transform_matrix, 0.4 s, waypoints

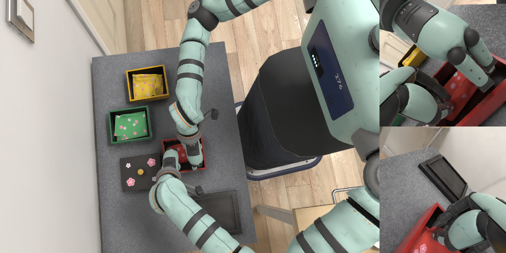R 415 78 35, 0 0 -100, 10 99 0, 0, tips 12 36 102, 18 46 104, 4 48 104. L 482 76 34, -1 0 -100, 10 99 0, 0, tips 14 -37 102, 18 -48 105, 4 -46 104. Base. Camera 440 169 918, -3 -21 -98, -97 23 -2
right matrix: -0.995 0.103 0.000 0.415 0.103 0.995 -0.004 0.078 0.000 -0.004 -1.000 0.035; gripper: 0.000; thumb: 0.012 0.036 0.102; index: 0.018 0.046 0.104; middle: 0.004 0.048 0.104
left matrix: -0.995 0.103 -0.005 0.482 0.103 0.995 -0.001 0.076 0.005 -0.002 -1.000 0.034; gripper: 0.000; thumb: 0.014 -0.037 0.102; index: 0.018 -0.048 0.105; middle: 0.004 -0.046 0.104
base: 0.000 0.000 0.000

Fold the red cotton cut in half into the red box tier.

right gripper: 0.010; thumb: 0.013 0.028 0.104; index: 0.018 0.050 0.105; middle: 0.004 0.050 0.105
left gripper: 0.010; thumb: 0.013 -0.028 0.105; index: 0.018 -0.051 0.106; middle: 0.004 -0.051 0.106
